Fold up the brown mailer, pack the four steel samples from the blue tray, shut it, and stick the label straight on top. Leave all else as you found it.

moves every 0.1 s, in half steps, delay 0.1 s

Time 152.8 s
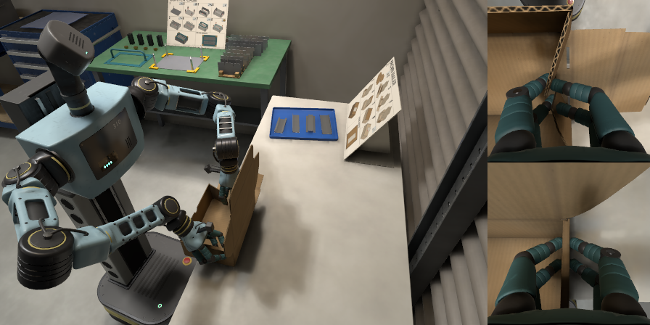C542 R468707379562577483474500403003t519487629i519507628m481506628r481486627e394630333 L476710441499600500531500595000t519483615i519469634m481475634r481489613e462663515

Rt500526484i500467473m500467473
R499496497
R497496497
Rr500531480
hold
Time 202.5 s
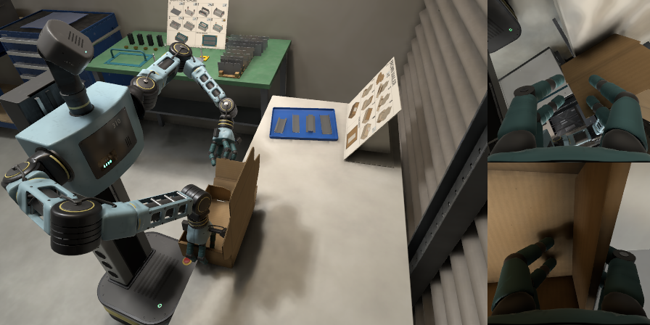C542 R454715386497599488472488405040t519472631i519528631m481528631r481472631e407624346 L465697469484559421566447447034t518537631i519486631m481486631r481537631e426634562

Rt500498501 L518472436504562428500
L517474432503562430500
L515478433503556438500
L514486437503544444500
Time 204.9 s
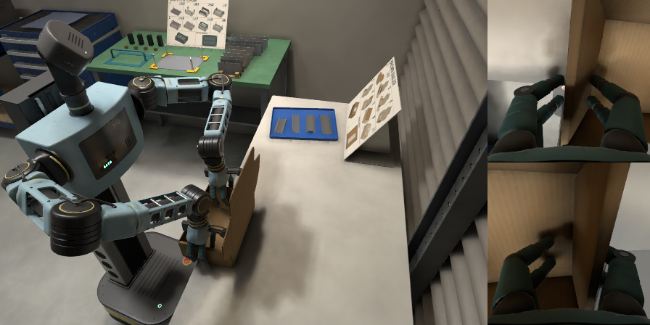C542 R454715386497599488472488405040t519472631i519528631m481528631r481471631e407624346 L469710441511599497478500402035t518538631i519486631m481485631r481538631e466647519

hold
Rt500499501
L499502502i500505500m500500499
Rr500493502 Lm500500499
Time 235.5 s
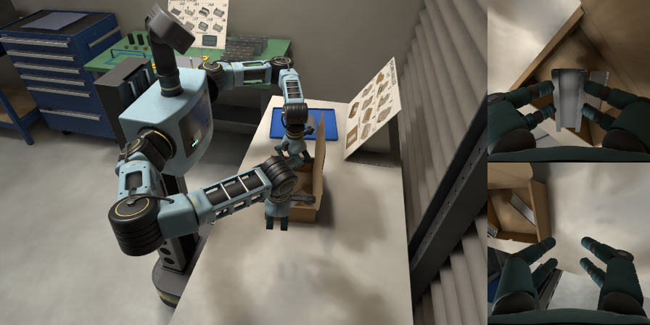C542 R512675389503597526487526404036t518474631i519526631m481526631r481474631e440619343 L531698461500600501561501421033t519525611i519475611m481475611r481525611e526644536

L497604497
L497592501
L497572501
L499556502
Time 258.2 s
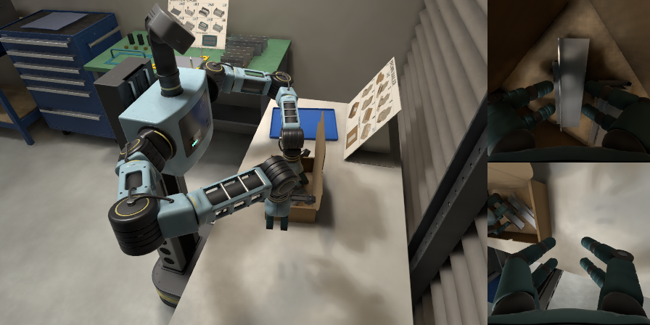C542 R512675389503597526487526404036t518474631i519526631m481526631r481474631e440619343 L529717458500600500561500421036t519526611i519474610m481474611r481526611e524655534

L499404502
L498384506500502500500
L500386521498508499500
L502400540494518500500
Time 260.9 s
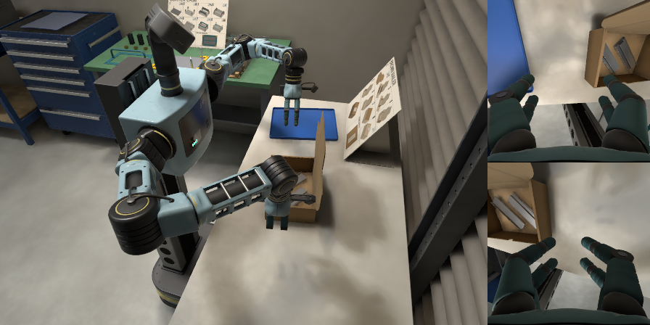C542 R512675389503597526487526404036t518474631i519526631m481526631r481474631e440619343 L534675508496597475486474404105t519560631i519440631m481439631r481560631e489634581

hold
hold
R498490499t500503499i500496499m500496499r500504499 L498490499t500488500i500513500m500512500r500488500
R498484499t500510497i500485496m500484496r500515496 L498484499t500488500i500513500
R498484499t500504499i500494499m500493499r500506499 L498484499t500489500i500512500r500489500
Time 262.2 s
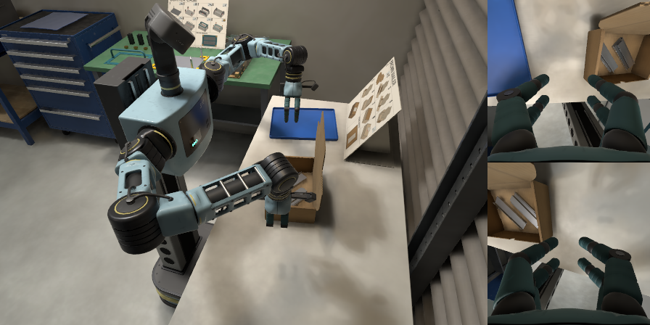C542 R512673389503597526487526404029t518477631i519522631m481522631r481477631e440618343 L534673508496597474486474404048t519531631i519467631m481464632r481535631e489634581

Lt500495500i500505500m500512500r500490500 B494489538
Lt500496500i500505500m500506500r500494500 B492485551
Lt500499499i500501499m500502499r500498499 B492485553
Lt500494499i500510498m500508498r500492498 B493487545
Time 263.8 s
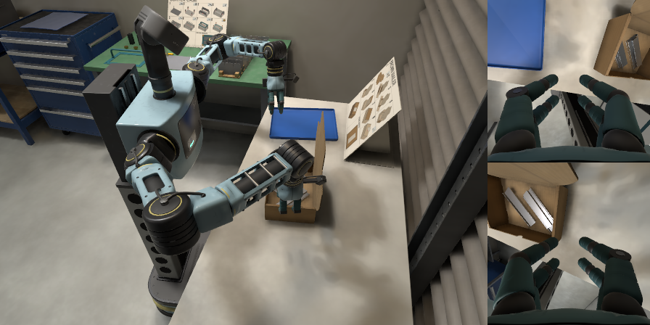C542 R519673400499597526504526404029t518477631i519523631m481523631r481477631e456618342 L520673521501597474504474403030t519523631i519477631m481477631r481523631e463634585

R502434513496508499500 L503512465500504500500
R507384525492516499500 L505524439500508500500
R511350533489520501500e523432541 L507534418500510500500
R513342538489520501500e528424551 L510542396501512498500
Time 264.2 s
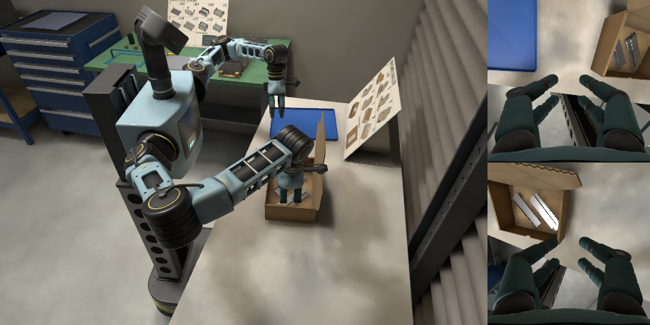C542 R520659403501597523497523403029t518477631i519523631m481523631r481477631e458612345 L520676513500597475500475403030t519523631i519477631m481477631r481523631e470637582

R516354541489518501500e531424560 L512546382501514498500
R529388549487514500500 L512548376501514498500
R547420557485512500500 L512548376501514498500
R577454575482506498500 L510544390501512498500
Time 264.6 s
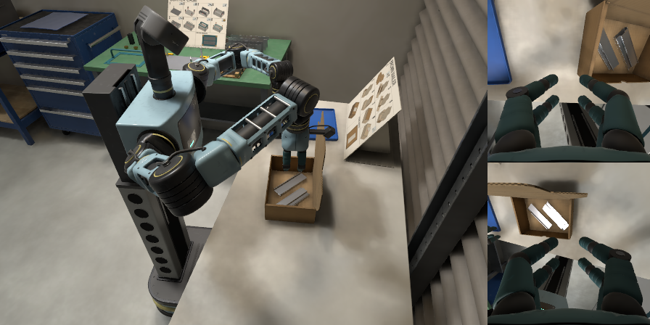C542 R524640409502599517489517402029t518477631i519523631m481523631r481477631e462603352 L522683496498597476494475403030t519523631i519477631m481477631r481523631e482641576

R601478593480504498500 L507538410501510498500
R609496599478502497500 L505536437501508498500
R601506593480500496500 L504536459
R574522570485500495500 L501544477498504499500
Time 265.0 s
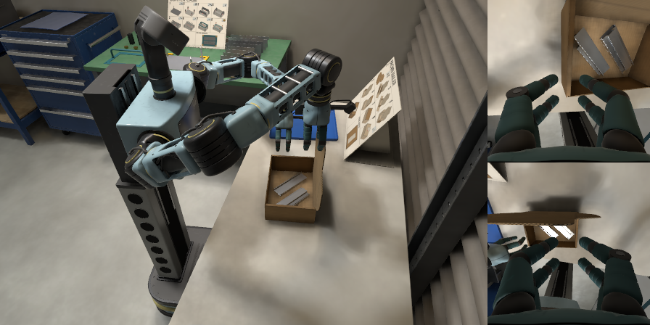C542 R542636424502600504486504401029t518477631i519523631m481523631r481477631e479597379 L524691481497597477488477404030t519523631i519477631m481477631r481523631e495647563

R546542546491500495500 L497550489
R522570522495500496500 L495556494
R508596507 L497556497
R503602499e510528480 L499552497
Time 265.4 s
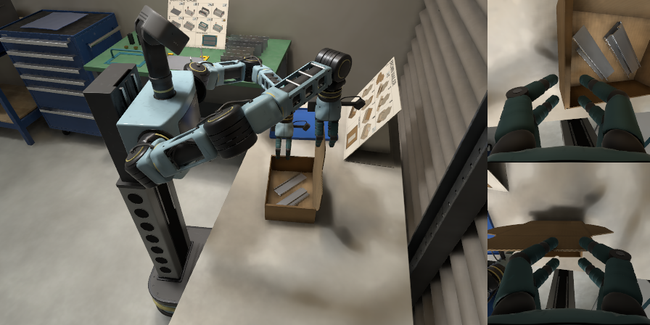C542 R548645430503600499487500401029t518477631i519523631m481523631r481477631e485601386 L524699480496597476487476404030t519523631i519477631m481477631r481523631e495651562

R499592497 L498546499
R496560499 L498530499
R496530499 L498516499
hold
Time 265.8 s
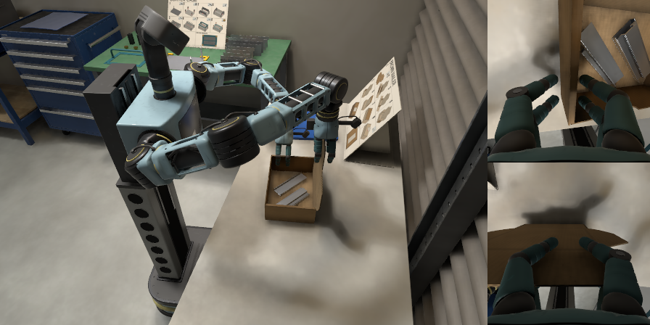C542 R548657430503600499487500401029t518477631i519523631m481523631r481477631e485604384 L524705480496597476487476404030t519523631i519477631m481477631r481523631e494653563

hold
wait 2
Lt500495500i500505500m500506500r500495500
hold
Lt500495500i500505500m500506500
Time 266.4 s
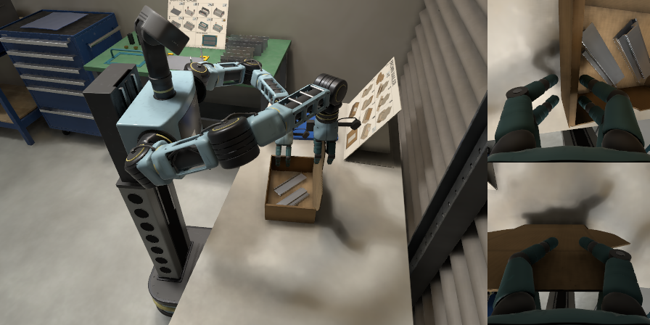C542 R548657430503600500487500401029t518477631i519523631m481523631r481477631e485604383 L524706480497597476487476404026t519521631i519479631m481479631r481521631e494653562

Lt500495500i500505500m500506500r500495500
Lt500495500i500505500m500506500r500495500
Lt500495500i500505500m500506500r500495500
Lt500495500i500505500m500506500r500495500
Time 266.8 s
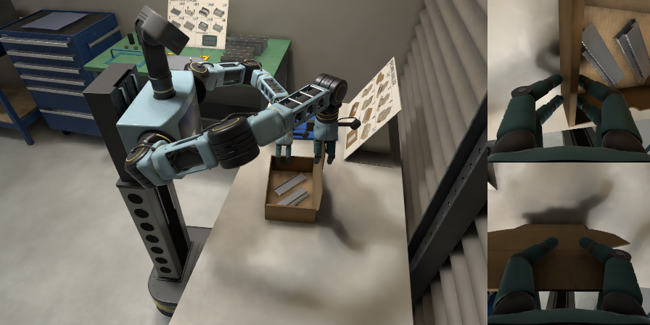C542 R548657430503600500487500401029t518477631i519523631m481523631r481477631e485604383 L524706480497597476487476404014t519514631i519485631m481486632r481515631e494653562

Lt500495500i500505500m500501499r500495500
Lt500497500i500505500r500495500
Lt500500499i500500499m500500499r500495500
Lt500490495i500514493m500517493r500487494
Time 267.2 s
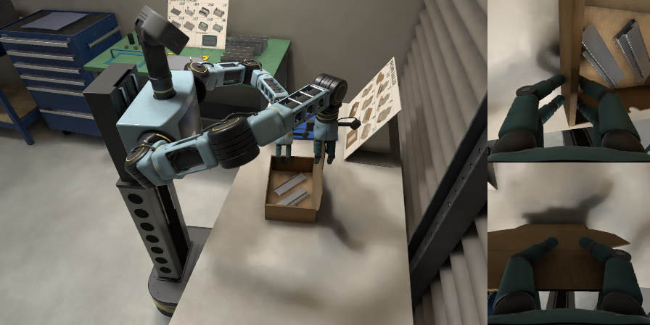C542 R548657430503600500487500401029t518477631i519523631m481523631r481477631e485604383 L524706480497597476487476404008t519511632i519487632m481486631r481511632e494653562

Lt500481490i500528484m500531484r500475485
Lt500475485i500537474m500539474r500466475
Li500536476m500537475
Li500534477
Lt500476486
R496500499500500494500
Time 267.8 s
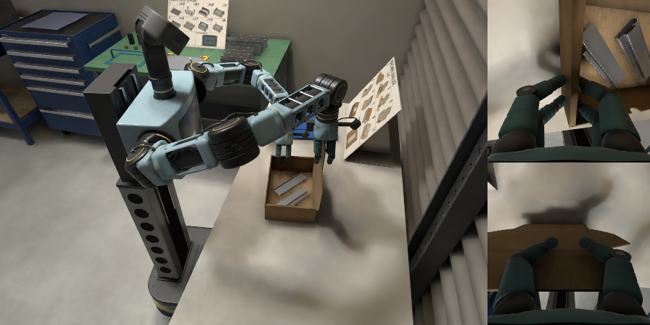C542 R548657430503600500487500401029t518477631i519523631m481523631r481477631e485604383 L524706480496597476487476404003t519510630i519490630m481490631r481509631e494653562

R494500498498500480500
R490500499495500463500
R486500498491500443500
R484502499490500426500
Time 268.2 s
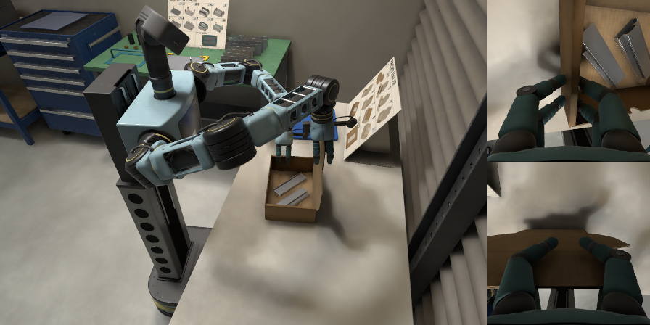C542 R548658430520598496486499401029t518477631i519523631m481523631r481477631e482601378 L524706480496597476487476404003t519509630i519490630m481490631r481509631e494653562

R481504500489500415500
R480506502490500411500
R482510503490498411500
R485514502488498410500
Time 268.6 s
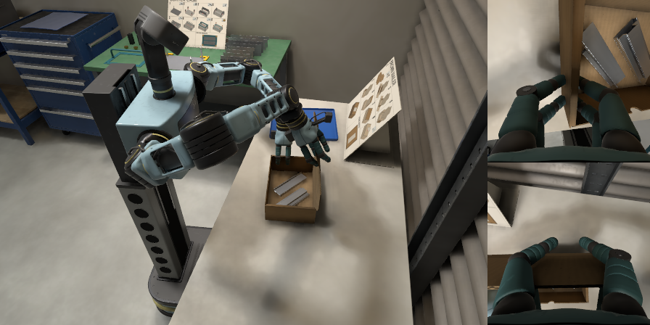C542 R546658430563577490485499401029t518477631i519523631m481522631r481477631e473593373 L524706480497597476487476404003t519509630i519490630m481490631r481509631e494653562

R489518503488496410500t501500500m500501501
R491518501489496408500m500502501
R493518502488496410500e556526570
R495516503489498415500e565540581
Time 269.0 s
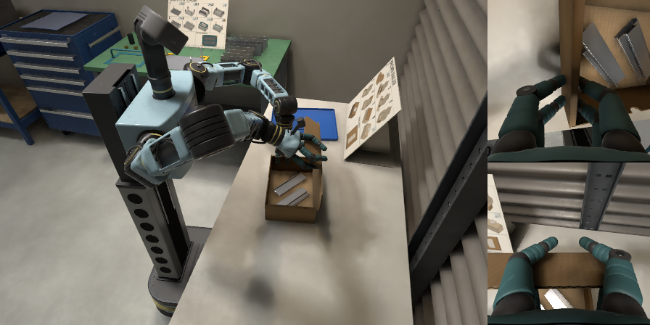C542 R545659430589543487486499401030t519477631i519523631m481522631r481477631e474592377 L524706480496597476487476404003t519510630i519490630m481490631r481509631e495653562

R495512503491498424500i500501501e564548583 Lm500535476r500466475
R495510503493498435500m500502501r500500501e556552574
R497508501493498448500t499500500e542544572
R497506501496500461500e528530565
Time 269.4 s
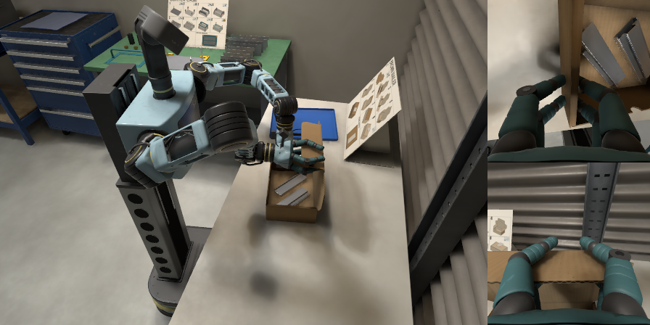C542 R545660430599500487487500401030t519477631i519524632m481523631r481477631e485600391 L524706480497597476487476404003t519509630i519490630m481490631r481509631e495653562

hold
Ri500500499r500499500
R501500498497502495500
Rt500499499
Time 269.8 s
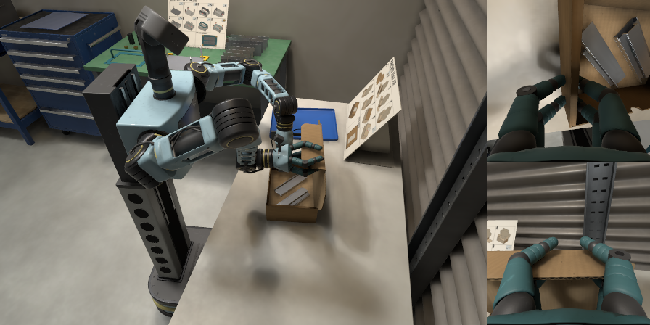C542 R545660431599491487487501401030t518477631i519523631m481524631r481477631e486601396 L524706480497597476487476404003t519509630i519490630m481490631r481509631e494653562

Lr500465474
R501500498500500500500t500499500m500501500r500499500 Lt500482491i500527484m500528484r500472482
R501498498502500513500 Lt500494497i500510496m500510496r500490495
R501494498502502532500 Lt500501500i500499500m500499500r500501500
R501488496505502558500 Lt500503500i500497500m500497500r500503500
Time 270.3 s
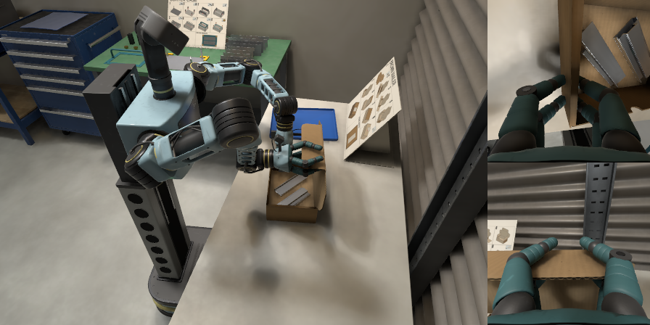C542 R545661431599495487487501401031t518477631i519524631m481524631r481477631e485599394 L524706480497597476487476404005t519510630i519489630m481489631r481511631e494653562

R503484497508502580500m500499500 Lt500504500i500495500m500495500r500504500
R503482497513500592500t501500500e422438408 Lt500512500i500488500m500488500r500512500
R503480499514498595500 L498496499t500512500r500512499
R501482503515496580500 L498498499t500507500i500493500m500493500r500508500
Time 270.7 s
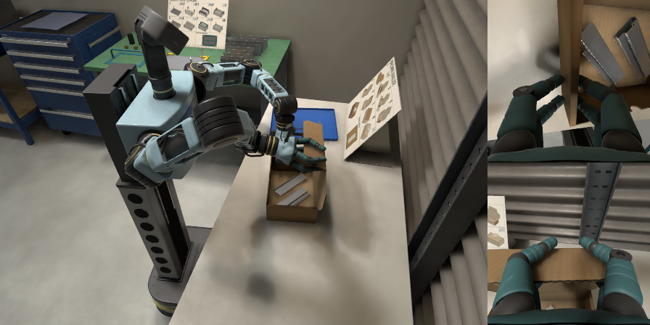C542 R546660430592537485484498401031t519476631i519524631m481523631r481477631e474590381 L524706480497597476487476404021t519519631i519481631m481482631r481518631e494653562

R496480505512496562500 L498494499r500503500
R479470508509498538500 L498478499
R458454508505498523500t499501500 L498452499
R435434507503500511500 L499426504
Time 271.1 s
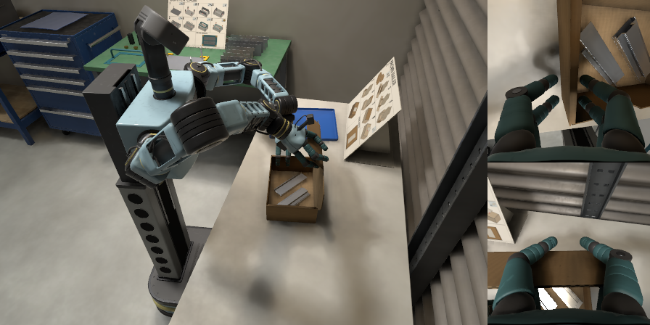C542 R545657431574566490486500401031t519476631i519524631m481523631r481477631e468587376 L524704480496597476487476404030t519523631i519477631m481477631r481523631e495652563

R422426503503500509500 L501408509498500499500e504462508
R429432492508498515500 L507404525494500500500
R445448476514496523500 L514406542487500502500
R461466450525492539500 L525404567480500504500
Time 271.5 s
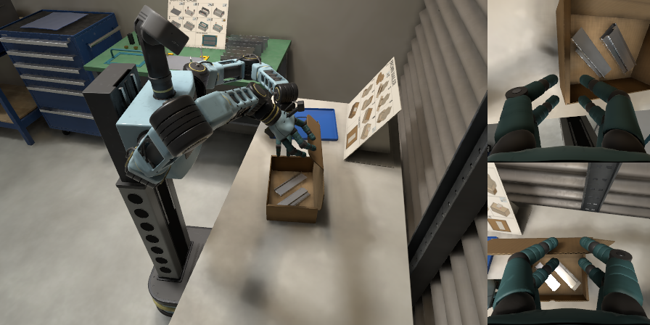C542 R533646431570571493488502401030t518477631i519524631m481523631r481477631e460585369 L525690482497596474487474404030t519523631i519477631m481477631r481523631e493646566

R472478428536488553500 L534398586475500505500
R476484404547484569500 L537394596474500504500
R477486392554482576500 L538396594474500504500
R481492395552482573500e487580435 L540408580476500503500
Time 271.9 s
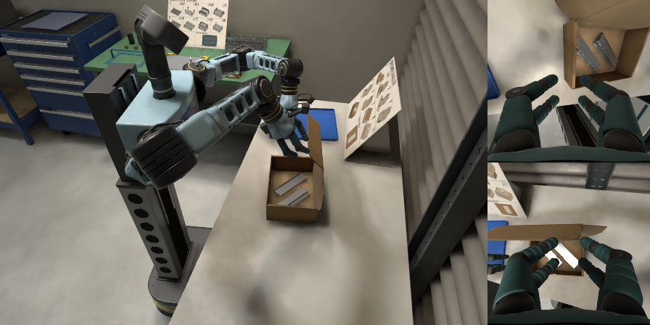C542 R528642420545588513491519402030t518477631i519524631m481523631r481477631e454597352 L530673495495592461488461409030t519523631i519477631m481477631r481523631e484641574

R488498404547484563500 L546422559478500504500
R510514415541486549500 L556440535480500504500
R532530420538490533500 L570452512480500502500
R561552419536494520500 L585462489480500502500
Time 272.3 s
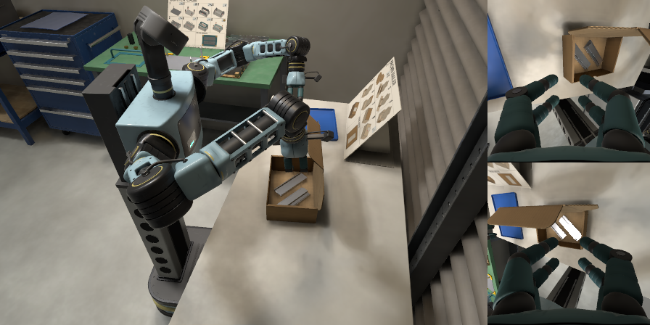C542 R527642406513590541490542410030t518477631i519524631m481523631r481477631e455607346 L538661504493586450489449415030t519523631i519477631m481477631r481523631e485639574

R580566418536498507500 L596468474480500502500
R582566427529500501500 L589474469485500502500
R566556443524502497500 L572480472487500500500
R540536466 L541488482
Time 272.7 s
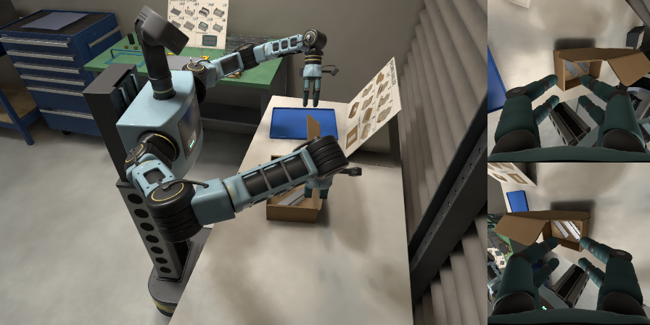C542 R539651394507581558489558419030t518477631i519524631m481523631r481477631e461615346 L553656500491580441489440420030t519523631i519477631m481477631r481523631e495640564

L517494493496498499500
hold
hold
hold
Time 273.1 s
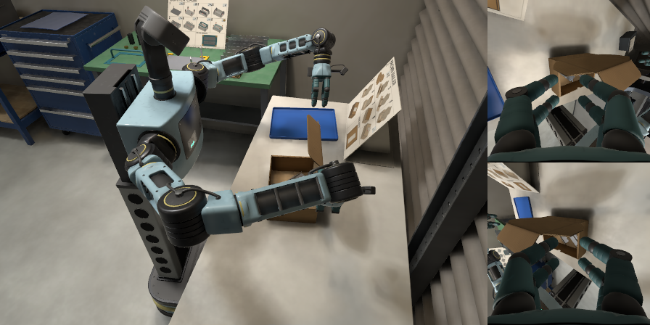C542 R543655391508579561489562422030t518477631i519524631m481523631r481477631e462617346 L557654499491579439490438422030t519523631i519477631m481477631r481523631e497639562

hold
hold
hold
hold
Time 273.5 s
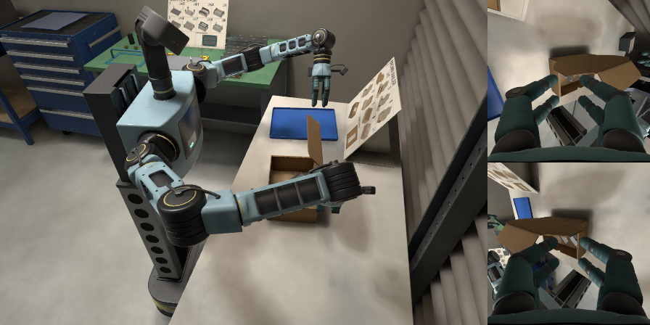C542 R543655391508579561489561422030t518477631i519524631m481523631r481477631e462617346 L557654499492579439490438422030t519523631i519477631m481477631r481523631e497639562

R497496501 L497498501
hold
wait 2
R500522521501498498500 L491522482e494502505
R503548543 L485548462499498497500e494512506
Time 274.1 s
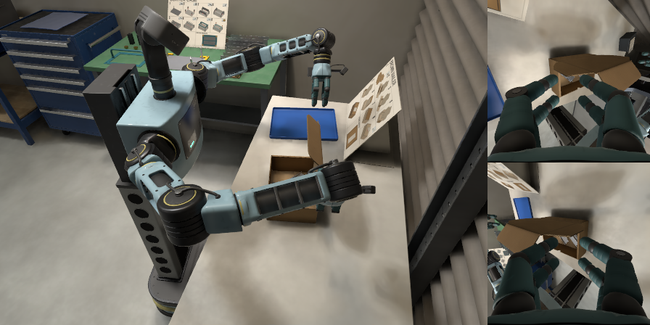C542 R543654391508579561489561422030t518477631i519524631m481523631r481477631e462617346 L557654499492579439490438422030t519523631i519477631m481477631r481523631e497639562

R507576563499496497500 L483576442e495526503
R509590570e527516515 L483590434499498496500
R508590568 L487590435
R505580558501502498500 L489578442501496498500
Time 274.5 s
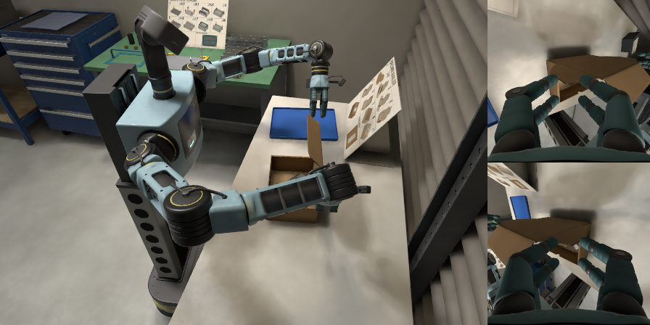C542 R545666401508579561491561421030t518477631i519524631m481523631r481477631e467620348 L555666490493579439489439422030t519523631i519477631m481477631r481523631e496644563

R495552542501518498500 L485552460498482499500
R485528527501534498500 L481526475498466499500
R478508516501550498500 L476508488498450499500
R476500511501558498500 L473500493498442499500
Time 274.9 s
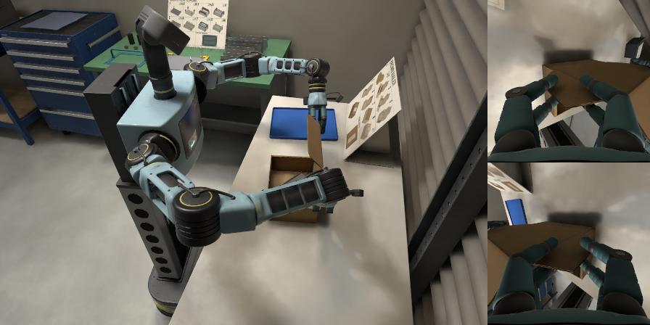C542 R545675407514579559483561423030t518477631i519524631m481523631r481477631e464620346 L554675483500579438498438421030t519523631i519477631m481477631r481523631e493646566

R476498511503562499500 L473498493498438499500
R477498514503564499500i500499500 L473500492498438499500i500500501
R477498514502564501500e466486487 L474500490497438501500
R476498516502564501500e474494490 L474498490497436501500
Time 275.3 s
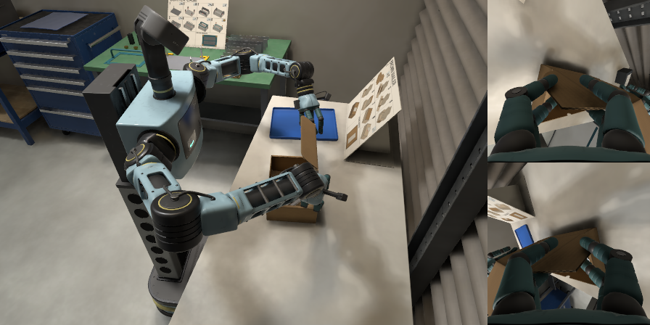C542 R542675409532579553461562432030t518477631i519524631m481523631r481477631e458618343 L551675483519579441522438424031t519523631i519476631m481477631r481523631e488645570

R478498518502564501500e487502494 L475498488497436501500i500502500
R481498519501564498500i500498500e497502497 L477498486498436499500
R485498522501564498500i500497500 L480500483498436499500
R488498524501564498500i500496500 L483500482500436500500i500504499
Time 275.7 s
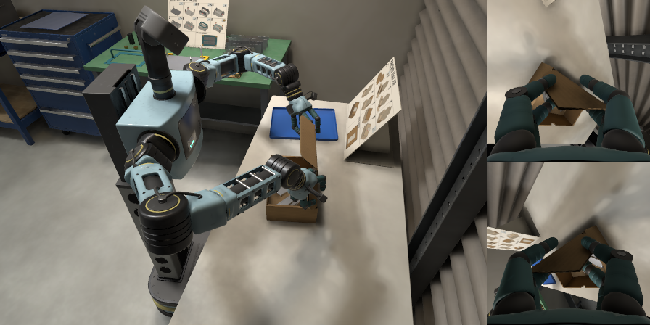C542 R538675411550579536437562453032t518477631i519526631m481523631r481477631e454617342 L547675481541578453550438440032t519523631i519474632m481477631r481523631e486644572

R492498525503564499500i500495500 L486498479500436500500i500505499
R496498526503564499500 L488498477498436499500
R498498527501566498500i500495499 L491498476498436499500
R498498527501566498500 L491498476498434499500
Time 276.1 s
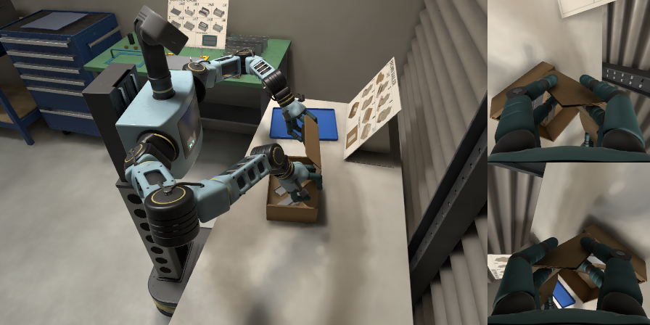C542 R537675414559578520426562475030t518477631i519524631m481523631r481477631e458614345 L545675479553578467566438458030t519523631i519477631m481477631r481523631e491645568

R498498527501566498500e567468565 L491498476500434500500
R498500525500564500500e567468574 L491500476500434500500
R498498525500564500500 L491500476500436500500
R498498525500560500500i500499500 L491500476500440500500i500499500e550490415
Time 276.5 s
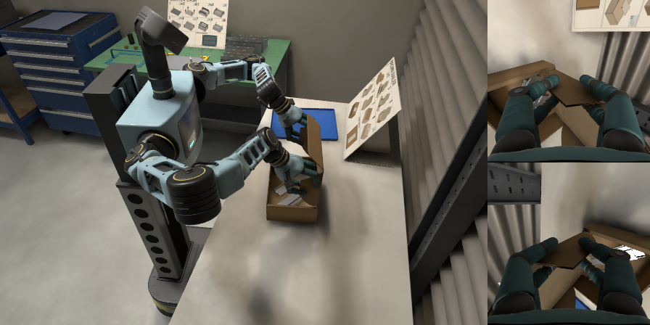C542 R537675418562578495422563506028t518477631i519521631m481523631r481477631e471608357 L544675475562578490577437488027t519523631i519480631m481477631r481523631e502648553

R498498518500542500500 L493498483503458499500i500498500e536478440
R498498508498520499500 L496498492503480499500i500497501e518478470
R495500494498488499500i500501500 L498496506503512499500i500496501
R497498484498464499500 L500498515502538501500
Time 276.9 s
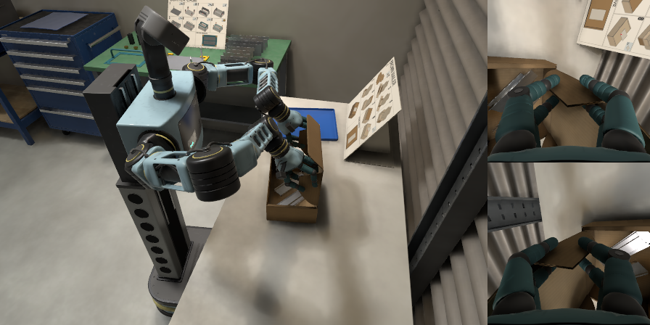C542 R537675420560578482425562523028t518477631i519521631m481523631r481477631e476606363 L543675473563578503578437505027t519523631i519479631m481477631r481523631e506645546

R496498478500446500500 L502498521500554500500i500497500
R497498476500440500500 L503498524500560500500i500497500
R500498475500438500500 L505498525500562500500
R500500475498438499500i500501500e435526440 L505500525500562500500
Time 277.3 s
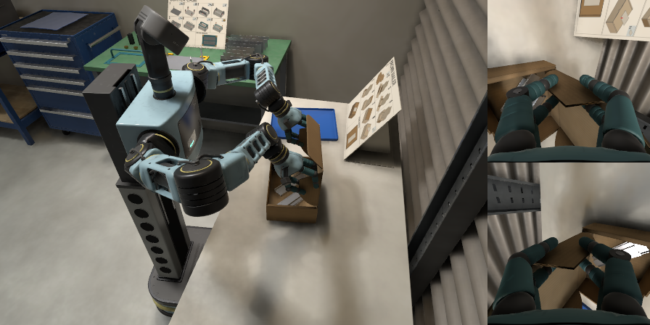C542 R537675417562578499422562501029t518477631i519522631m481523631r481477631e466610351 L544675476561578486576437482030t519523631i519477631m481477631r481523631e499644560

R499500477498440499500e440524450 L503500524500560500500
R496496478500446500500e448520460 L501496523500554500500
R484476478500460500500 L490474526500540500500
R468454475500474500500 L475452532500526500500i500501500
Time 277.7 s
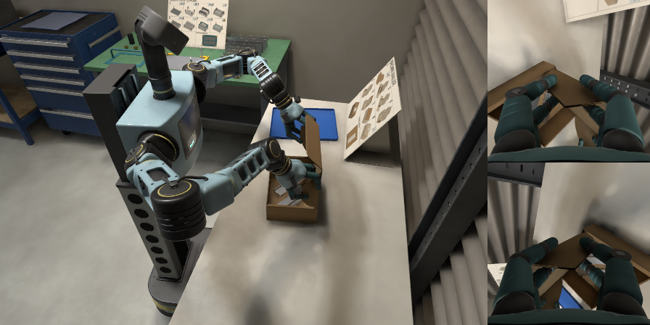C542 R537675414560578517425562477030t518477631i519523631m481523631r481477631e459613345 L544675479554578469567438460031t519523631i519476631m481477631r481523631e492643568

R447430469500482500500 L455430542500518500500
R434418462500484500500 L444420551500516500500
R432428457500484500500 L443428555500516500500i500501500
R437448459500486500500 L450448553500514500500
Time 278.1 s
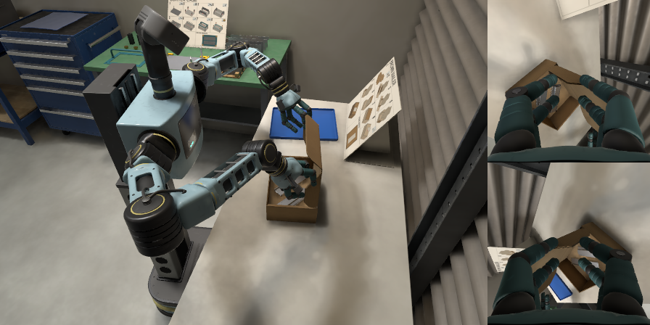C542 R529664409557578526430563467030t518477631i519523631m481523631r481477631e443617338 L538664486549578461561437451031t519523631i519476631m481477631r481523631e480637577

R458472472499490502500 L465470537500510500500
R478488485
hold
hold
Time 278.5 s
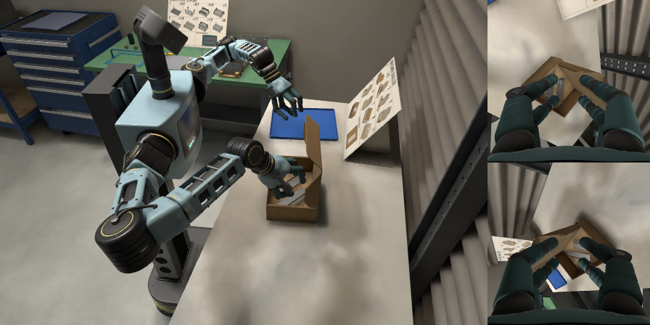C542 R522659404556578529431563463030t518477631i519523631m481523631r481477631e437621335 L532659491548577458557437448030t519523631i519477631m481477631r481523631e474635581

hold
hold
R507500492510508503500t500494500i500506500m500506500r500494500 L510502507492490506500t500507501i500494500m500493500r500506500
R521504481519518506500t500490500i500510500m500510500r500490500 L524504516484482512500t500510501i500490500m500490500r500510500
